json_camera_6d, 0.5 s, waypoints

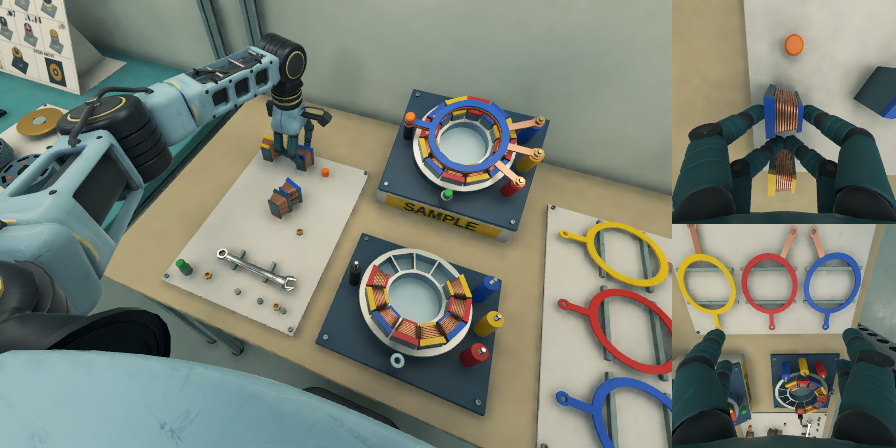R 450 62 337, 0 55 83, -38 77 -51, 112, tips 19 -66 131, 19 66 131, -19 66 131, -19 -66 131. L -96 -170 736, 0 55 83, -34 78 -52, 33, tips 19 24 131, 19 -25 131, -19 -7 131, -19 8 131. Base. Camera 1447, 0 -55 -83
{"right": {"position": [0.450, 0.062, 0.337], "rotation": [0.925, 0.316, -0.210, -0.379, 0.771, -0.513], "gripper": 0.112, "thumb": [0.019, -0.066, 0.131], "index": [0.019, 0.066, 0.131], "middle": [-0.019, 0.066, 0.131], "ring": [-0.019, -0.066, 0.131]}, "left": {"position": [-0.096, -0.170, 0.736], "rotation": [0.940, 0.283, -0.189, -0.340, 0.784, -0.519], "gripper": 0.033, "thumb": [0.019, 0.024, 0.131], "index": [0.019, -0.025, 0.131], "middle": [-0.019, -0.007, 0.131], "ring": [-0.019, 0.008, 0.131]}, "base": [0.000, 0.000, 0.000]}

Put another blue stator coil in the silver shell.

{"right": {"position": [0.450, 0.061, 0.338], "rotation": [0.925, 0.316, -0.209, -0.379, 0.770, -0.513], "gripper": 0.112, "thumb": [0.019, -0.066, 0.131], "index": [0.019, 0.066, 0.131], "middle": [-0.019, 0.066, 0.131], "ring": [-0.019, -0.066, 0.131]}, "left": {"position": [-0.095, -0.173, 0.731], "rotation": [0.940, 0.283, -0.189, -0.340, 0.785, -0.519], "gripper": 0.013, "thumb": [0.019, 0.006, 0.125], "index": [0.019, 0.001, 0.121], "middle": [-0.019, 0.018, 0.116], "ring": [-0.019, -0.017, 0.116]}, "base": [0.000, 0.000, 0.000]}
